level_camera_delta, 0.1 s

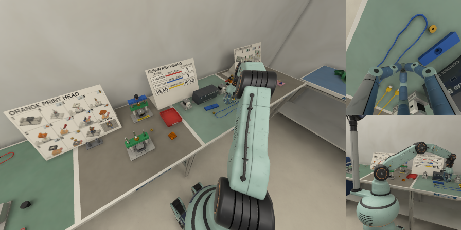R 414 577 653, 0 100 0, -63 0 77, 9, tips 0 -13 146, 11 6 146, -11 6 146. Base. Head -31 48. Camera 652, 0 74 67, 100 0 0

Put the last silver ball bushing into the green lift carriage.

R485447491499496500491t500512494i484491490m516491490 B500500500
